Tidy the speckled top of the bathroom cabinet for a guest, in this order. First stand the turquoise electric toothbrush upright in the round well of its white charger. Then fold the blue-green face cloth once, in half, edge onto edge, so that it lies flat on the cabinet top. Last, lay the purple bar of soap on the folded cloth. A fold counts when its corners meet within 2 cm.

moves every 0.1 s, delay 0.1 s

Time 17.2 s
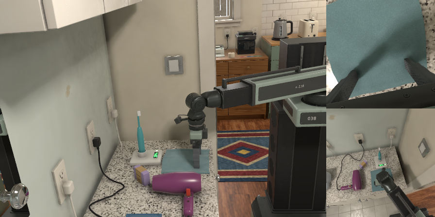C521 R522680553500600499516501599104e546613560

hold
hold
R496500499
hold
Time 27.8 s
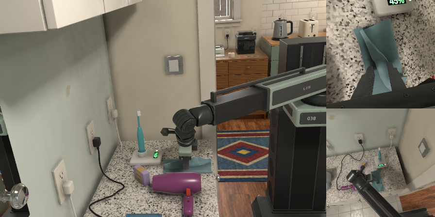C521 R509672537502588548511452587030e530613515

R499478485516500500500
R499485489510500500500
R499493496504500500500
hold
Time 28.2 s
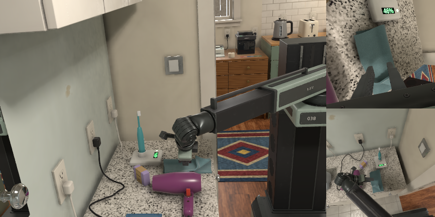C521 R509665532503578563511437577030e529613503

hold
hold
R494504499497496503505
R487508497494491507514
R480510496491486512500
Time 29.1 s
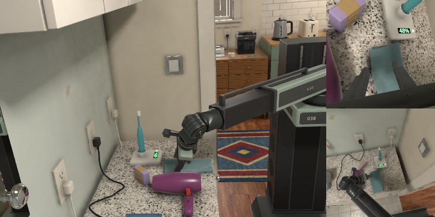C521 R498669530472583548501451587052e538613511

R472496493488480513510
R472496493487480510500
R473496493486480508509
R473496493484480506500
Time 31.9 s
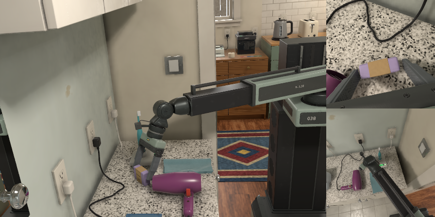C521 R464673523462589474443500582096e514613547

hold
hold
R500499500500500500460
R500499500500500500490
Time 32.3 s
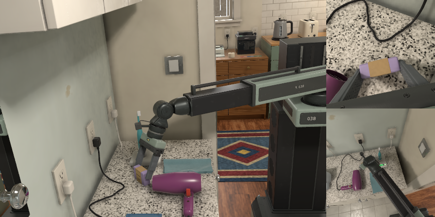C521 R464673523462589474443500582077e514613547

R500499500500500500490
R500500500500500500490
R500500500
hold
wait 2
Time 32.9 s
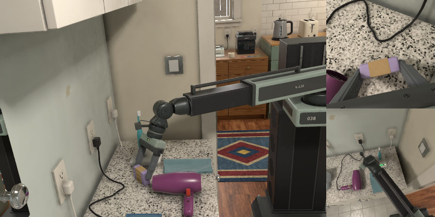C521 R464673523462589474443500582077e514613547

hold
R503495502497500504500
R507489506494499507500
R515483513490497509500
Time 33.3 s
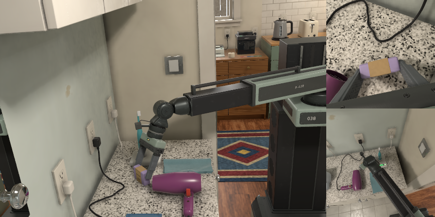C521 R465672523461588473443500582077e515613548

R522481520488495509500
R528482525488496506500
R531486527487497501500
R530489525486500496500
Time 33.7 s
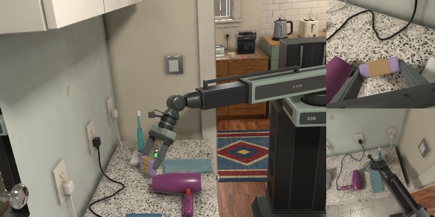C521 R473665530453577458439505579077e530613564

R527489523485504493500
R524490518484509490500
R521490513482513486500
R518491508481517483500
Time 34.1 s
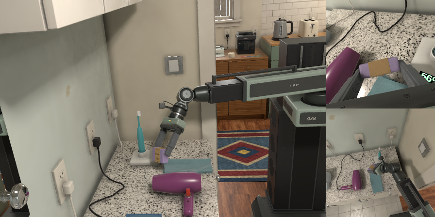C521 R485660540456570444445527579077e540613580

R515492505480520480500
R513492501479523477500
R512492500479524476500
R512492500479523475500
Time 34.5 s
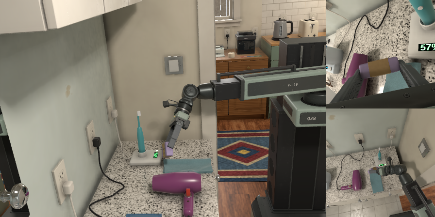C521 R492657542458565437480561577077e545613586

R512492500479523474500
R512492500479523474500
R513491500480522474500
R512491500480521473500
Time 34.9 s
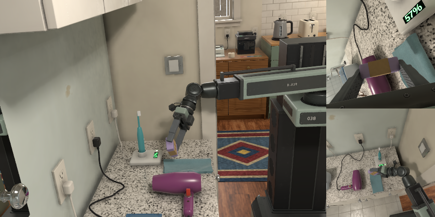C521 R497654542459560432530580553077e550613589

R512491500479521472500
R512491500480521472500
R512491500480520472500
R512491500480520471500
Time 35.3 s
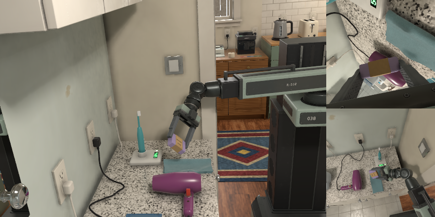C521 R502650542460555427570570514077e554613592

R512490500480519471500
R512490500480519470500
R512490500481518470500
R510491500484515475500
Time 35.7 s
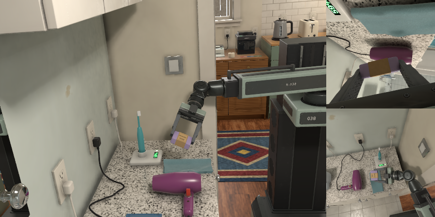C521 R507646542461549422592527471077e559613595

R508493500488511481500
R504496500493505490500
hold
hold
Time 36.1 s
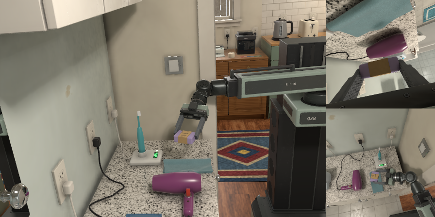C521 R510644542462546420590500457077e561613596

R500500500500500500500
hold
hold
hold
R500503499e501504499
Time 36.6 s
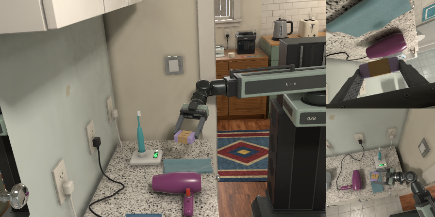C521 R510644542462546420590500457077e561613596

R500510499e501511499
R500518500e500518500
R500524501e500522500
R500529500e499523498
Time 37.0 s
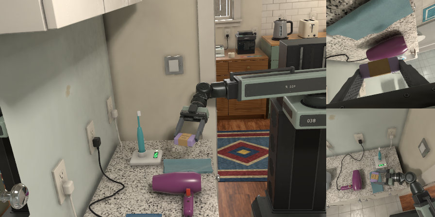C521 R510648542462546420590500457077e561617596

R500529500e500523498
R500527500e500523499
R500526501e500523500
R500525500e500523500
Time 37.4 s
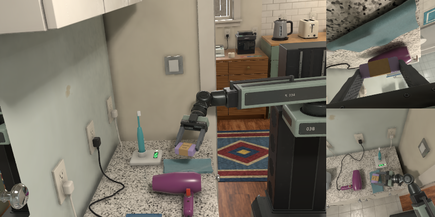C521 R510660542462547420590500457077e560630596

R500525500e501523500
R500525500e501523500
R500524500e501523500
R500519500e502523501
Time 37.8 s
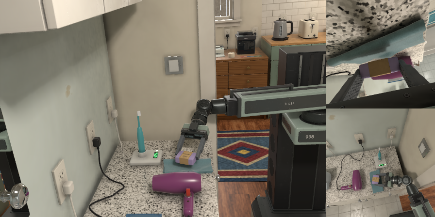C521 R510670542462547420590500457077e560640596

R500511500e502515501
hold
R500500500
hold
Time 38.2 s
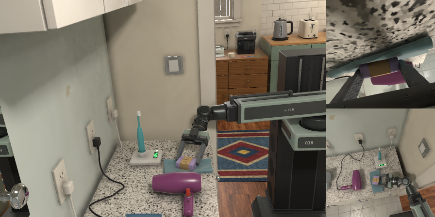C521 R510674542462545419590500457077e561644596

hold
R500501500500500500517
hold
hold
hold
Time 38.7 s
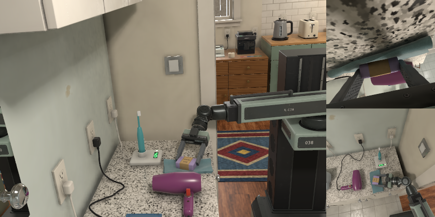C521 R510674542462546420590500457077e561644596

hold
hold
hold
hold
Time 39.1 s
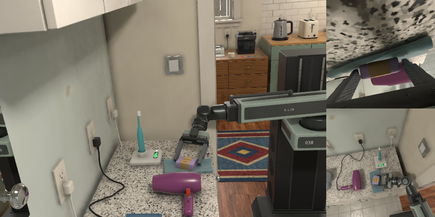C521 R510674542462546420590500457094e561644596

R500498500
R500493500e501494500
R500485500e501485500
R500477500e501479500
R500472500e502477501
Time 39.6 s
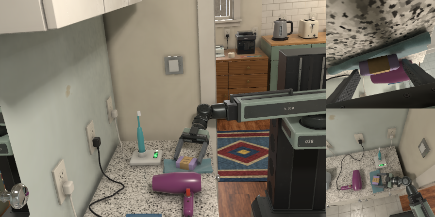C521 R510671542462546419590500457094e561641596

R500471500e502477501
R500473500e501477500
R500474500e501477500
R500475500e501477500
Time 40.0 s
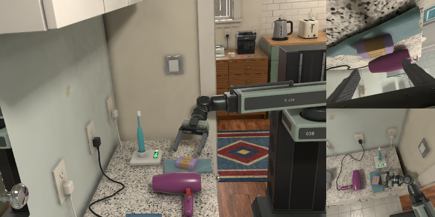C521 R510661542462544419590500457094e561631597

R500475500e501477500
R500478500e500477499
R500485500e500482498
R500493499e500491499
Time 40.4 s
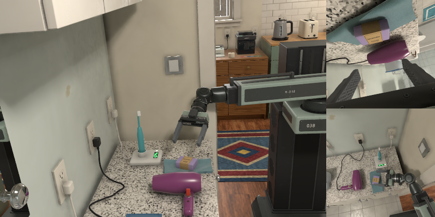C521 R510651542462545419590500457094e561621597

hold
hold
hold
hold
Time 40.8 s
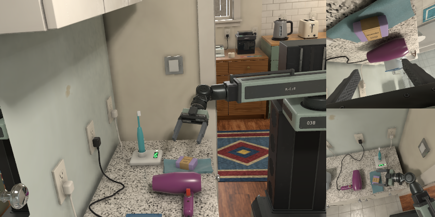C521 R510649542462546420590500457094e561619596

hold
hold
hold
hold
hold
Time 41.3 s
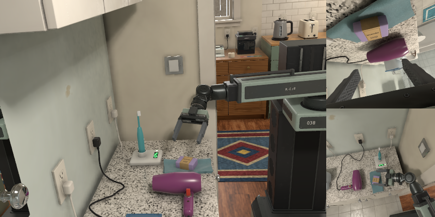C521 R510649542462546419590500457094e561619596

hold
hold
hold
hold
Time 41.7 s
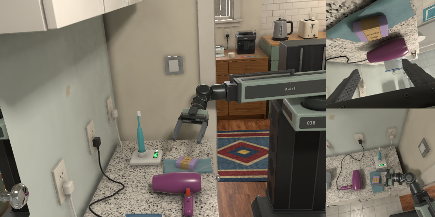C521 R510649542462546419590500457094e561619596

done
